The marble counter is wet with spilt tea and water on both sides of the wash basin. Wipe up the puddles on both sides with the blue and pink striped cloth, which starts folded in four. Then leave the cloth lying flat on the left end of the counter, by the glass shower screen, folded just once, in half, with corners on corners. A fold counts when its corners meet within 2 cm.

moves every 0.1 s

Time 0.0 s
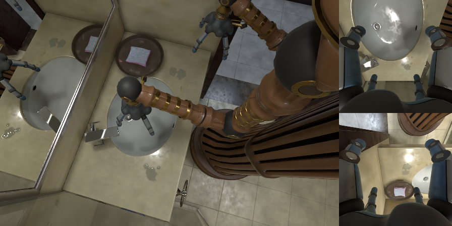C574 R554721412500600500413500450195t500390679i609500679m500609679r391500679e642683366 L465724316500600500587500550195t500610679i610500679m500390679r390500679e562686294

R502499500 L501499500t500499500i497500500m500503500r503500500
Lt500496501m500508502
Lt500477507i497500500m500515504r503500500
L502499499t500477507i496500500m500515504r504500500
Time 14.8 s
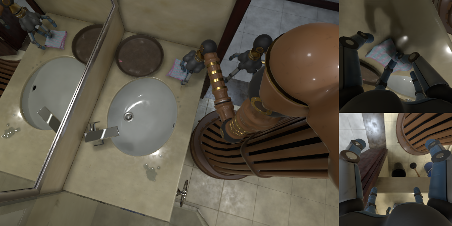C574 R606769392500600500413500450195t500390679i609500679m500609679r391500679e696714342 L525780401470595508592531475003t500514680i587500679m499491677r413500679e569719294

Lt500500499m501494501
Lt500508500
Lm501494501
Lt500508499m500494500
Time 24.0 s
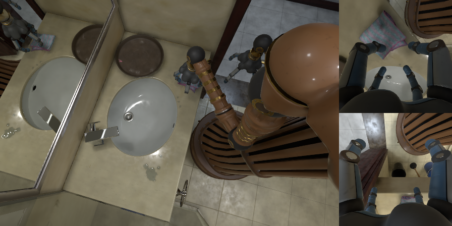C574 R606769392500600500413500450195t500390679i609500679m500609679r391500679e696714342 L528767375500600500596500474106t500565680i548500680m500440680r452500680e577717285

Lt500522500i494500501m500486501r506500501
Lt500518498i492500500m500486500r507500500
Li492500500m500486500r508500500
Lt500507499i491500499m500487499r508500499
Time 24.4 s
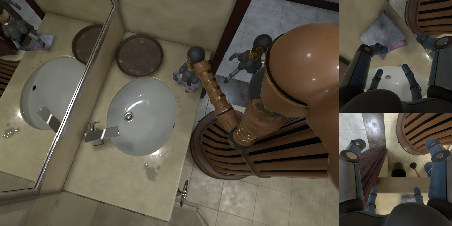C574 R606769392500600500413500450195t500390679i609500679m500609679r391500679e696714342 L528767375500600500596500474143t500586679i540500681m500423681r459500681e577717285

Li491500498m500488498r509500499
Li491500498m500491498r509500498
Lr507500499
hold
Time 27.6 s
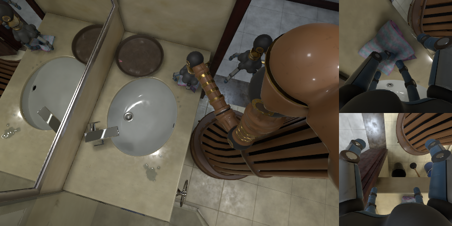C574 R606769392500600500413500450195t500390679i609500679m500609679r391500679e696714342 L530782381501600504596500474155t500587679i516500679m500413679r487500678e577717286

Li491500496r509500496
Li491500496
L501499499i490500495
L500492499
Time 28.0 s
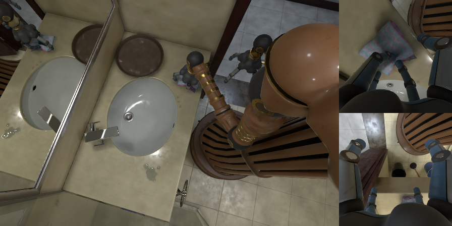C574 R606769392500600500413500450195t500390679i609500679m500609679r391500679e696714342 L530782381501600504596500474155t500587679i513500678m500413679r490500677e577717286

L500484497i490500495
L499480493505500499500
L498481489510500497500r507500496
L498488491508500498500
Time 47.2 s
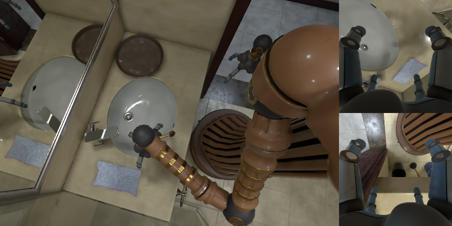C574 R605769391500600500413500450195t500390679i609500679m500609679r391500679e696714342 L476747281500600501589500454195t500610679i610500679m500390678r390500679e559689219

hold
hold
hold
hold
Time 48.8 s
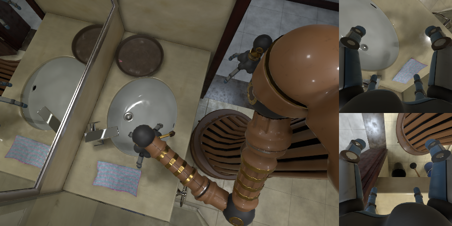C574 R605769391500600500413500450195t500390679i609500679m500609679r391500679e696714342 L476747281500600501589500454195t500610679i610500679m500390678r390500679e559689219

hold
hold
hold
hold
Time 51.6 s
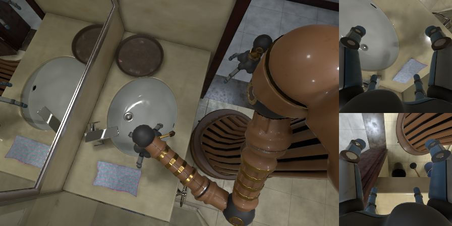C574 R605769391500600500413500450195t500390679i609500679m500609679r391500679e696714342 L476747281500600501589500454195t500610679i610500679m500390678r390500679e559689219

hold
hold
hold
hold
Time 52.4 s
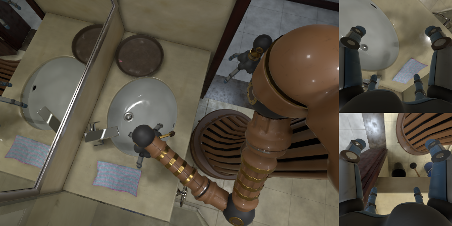C574 R605769391500600500413500450195t500390679i609500679m500609679r391500679e696714342 L476747281500600501589500454195t500610679i610500679m500390678r390500679e559689219

hold
hold
hold
hold
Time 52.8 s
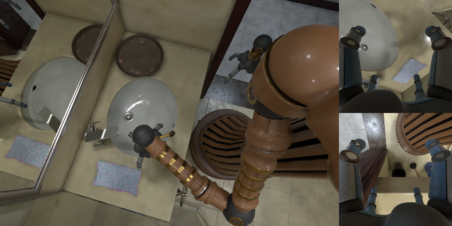C574 R605769391500600500413500450195t500390679i609500679m500609679r391500679e696714342 L476747281500600501589500454195t500610679i610500679m500390678r390500679e559689219

hold
hold
hold
hold
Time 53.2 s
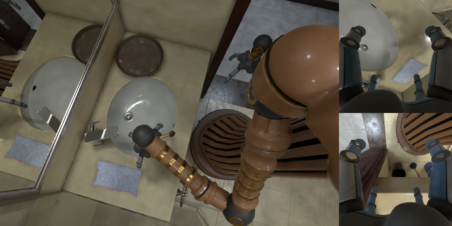C574 R605769391500600500413500450195t500390679i609500679m500609679r391500679e696714342 L476747281500600501589500454195t500610679i610500679m500390678r390500679e559689219

hold
hold
hold
hold
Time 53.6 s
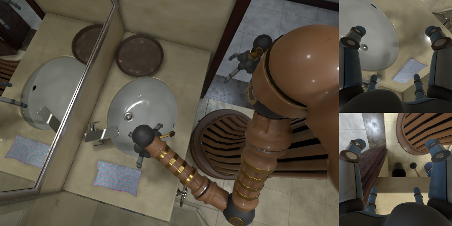C574 R605769391500600500413500450195t500390679i609500679m500609679r391500679e696714342 L476747281500600501589500454195t500610679i610500679m500390678r390500679e559689219

hold
hold
hold
hold
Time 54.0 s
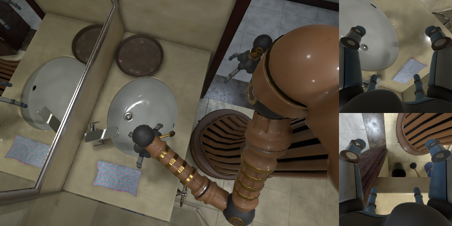C574 R605769391500600500413500450195t500390679i609500679m500609679r391500679e696714342 L476747281500600501589500454195t500610679i610500679m500390678r390500679e559689219

hold
hold
hold
hold
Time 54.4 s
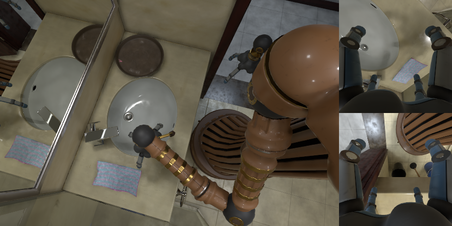C574 R605769391500600500413500450195t500390679i609500679m500609679r391500679e696714342 L476747281500600501589500454195t500610679i610500679m500390678r390500679e559689219

hold
hold
hold
hold
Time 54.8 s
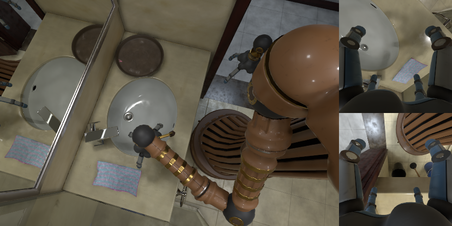C574 R605769391500600500413500450195t500390679i609500679m500609679r391500679e696714342 L476747281500600501589500454195t500610679i610500679m500390678r390500679e559689219

hold
hold
hold
hold
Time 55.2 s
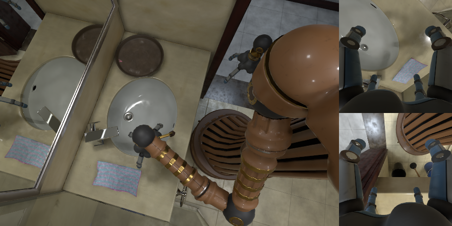C574 R605769391500600500413500450195t500390679i609500679m500609679r391500679e696714342 L476747281500600501589500454195t500610679i610500679m500390678r390500679e559689219

hold
hold
hold
hold
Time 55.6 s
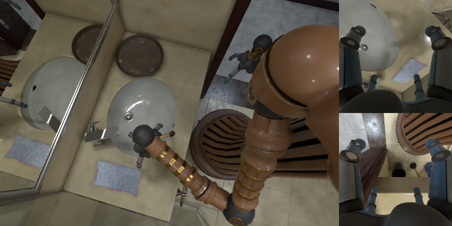C574 R605769391500600500413500450195t500390679i609500679m500609679r391500679e696714342 L476747281500600501589500454195t500610679i610500679m500390678r390500679e559689219

hold
hold
hold
hold
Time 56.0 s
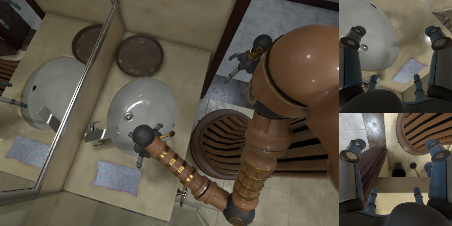C574 R605769391500600500413500450195t500390679i609500679m500609679r391500679e696714342 L476747281500600501589500454195t500610679i610500679m500390678r390500679e559689219

hold
hold
hold
hold
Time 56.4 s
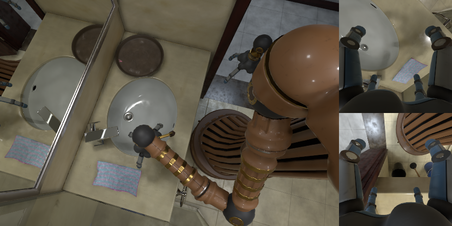C574 R605769391500600500413500450195t500390679i609500679m500609679r391500679e696714342 L476747281500600501589500454195t500610679i610500679m500390678r390500679e559689219

hold
hold
hold
hold
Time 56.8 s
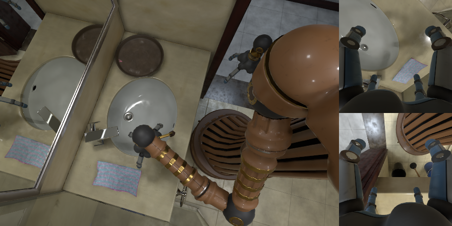C574 R605769391500600500413500450195t500390679i609500679m500609679r391500679e696714342 L476747281500600501589500454195t500610679i610500679m500390678r390500679e559689219

hold
hold
hold
hold
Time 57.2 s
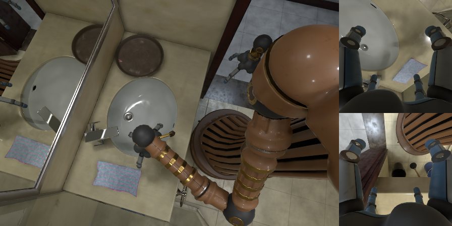C574 R605769391500600500413500450195t500390679i609500679m500609679r391500679e696714342 L476747281500600501589500454195t500610679i610500679m500390678r390500679e559689219

hold
hold
hold
hold
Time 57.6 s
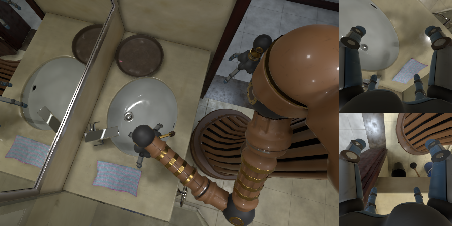C574 R605769391500600500413500450195t500390679i609500679m500609679r391500679e696714342 L476747281500600501589500454195t500610679i610500679m500390678r390500679e559689219

hold
hold
hold
hold
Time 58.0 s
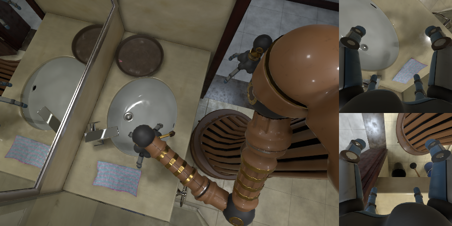C574 R605769391500600500413500450195t500390679i609500679m500609679r391500679e696714342 L476747281500600501589500454195t500610679i610500679m500390678r390500679e559689219

hold
hold
hold
hold
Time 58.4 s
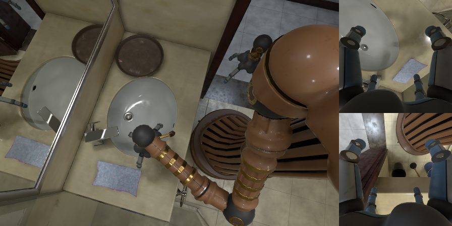C574 R605769391500600500413500450195t500390679i609500679m500609679r391500679e696714342 L476747281500600501589500454195t500610679i610500679m500390678r390500679e559689219

hold
hold
hold
hold
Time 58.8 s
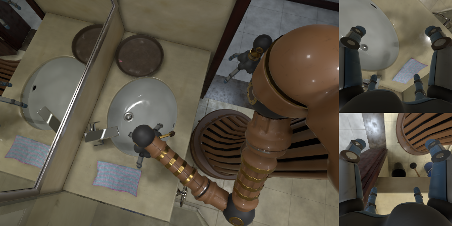C574 R605769391500600500413500450195t500390679i609500679m500609679r391500679e696714342 L476747281500600501589500454195t500610679i610500679m500390678r390500679e559689219

hold
hold
hold
hold
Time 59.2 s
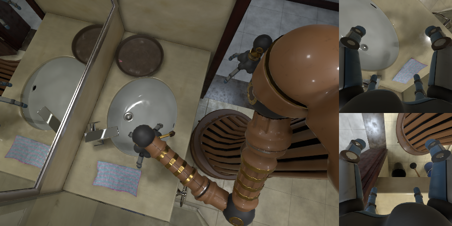C574 R605769391500600500413500450195t500390679i609500679m500609679r391500679e696714342 L476747281500600501589500454195t500610679i610500679m500390678r390500679e559689219

hold
hold
hold
hold
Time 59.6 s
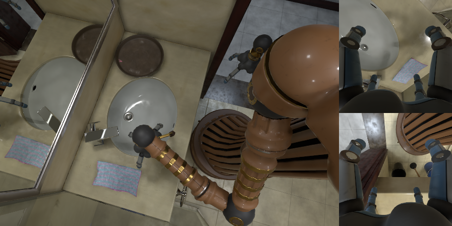C574 R605769391500600500413500450195t500390679i609500679m500609679r391500679e696714342 L476747281500600501589500454195t500610679i610500679m500390678r390500679e559689219

hold
hold
hold
hold
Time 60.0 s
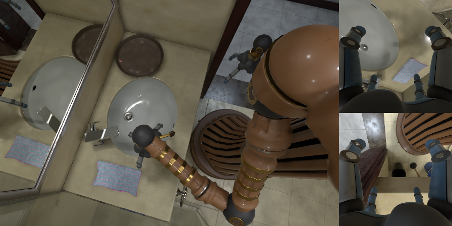C574 R605769391500600500413500450195t500390679i609500679m500609679r391500679e696714342 L476747281500600501589500454195t500610679i610500679m500390678r390500679e559689219

hold
hold
hold
hold
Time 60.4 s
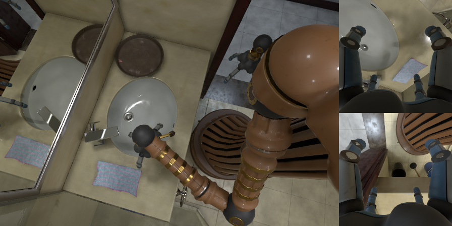C574 R605769391500600500413500450195t500390679i609500679m500609679r391500679e696714342 L476747281500600501589500454195t500610679i610500679m500390678r390500679e559689219

hold
hold
hold
hold
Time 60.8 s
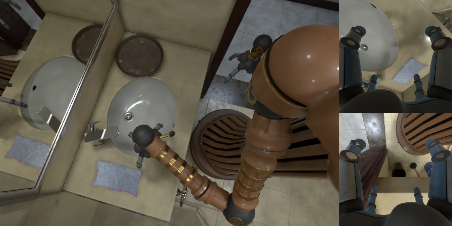C574 R605769391500600500413500450195t500390679i609500679m500609679r391500679e696714342 L476747281500600501589500454195t500610679i610500679m500390678r390500679e559689219

hold
hold
hold
hold
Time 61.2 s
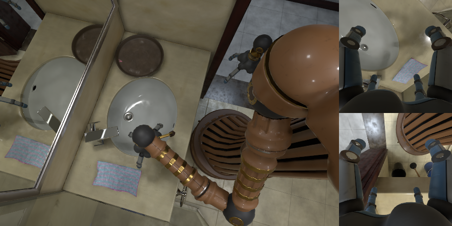C574 R605769391500600500413500450195t500390679i609500679m500609679r391500679e696714342 L476747281500600501589500454195t500610679i610500679m500390678r390500679e559689219

hold
hold
hold
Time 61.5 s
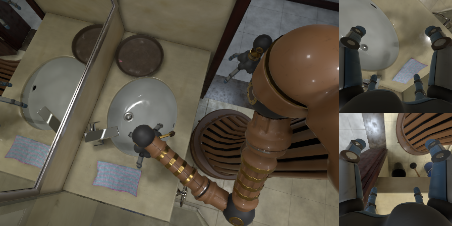C574 R605769391500600500413500450195t500390679i609500679m500609679r391500679e696714342 L476747281500600501589500454195t500610679i610500679m500390678r390500679e559689219

hold
hold
hold
hold
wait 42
done
